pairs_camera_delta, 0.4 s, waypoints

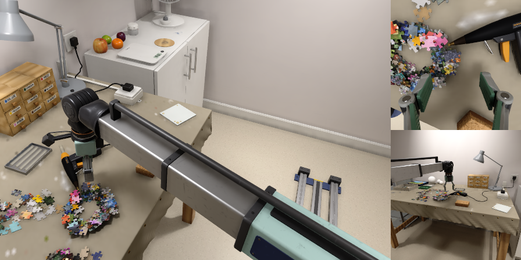R -315 113 905, -14 77 62, -29 -63 72, 68. Camera 764, 6 -78 -63

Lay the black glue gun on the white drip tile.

position x=-47 y=-78 z=+117 rotation rx=+3.1 ry=-18.8 rz=-21.1
